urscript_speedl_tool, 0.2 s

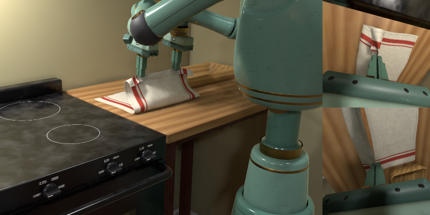R 61 348 1539, -6 100 7, -67 -9 73, 2. L -62 348 1426, -7 100 7, -67 -10 74, 2. Base. Camera 472, 1 31 95, 100 -2 0

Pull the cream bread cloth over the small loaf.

speedl(in_tool([-0.001, 0.048, 0.029, -0.04, 0.01, 0.00]), a=5) # right
rq_move(255) # right
speedl(in_tool([-0.003, 0.050, 0.035, -0.04, 0.01, 0.00]), a=5) # left
rq_move(255) # left
set_base([0.000, 0.000, 0.00])
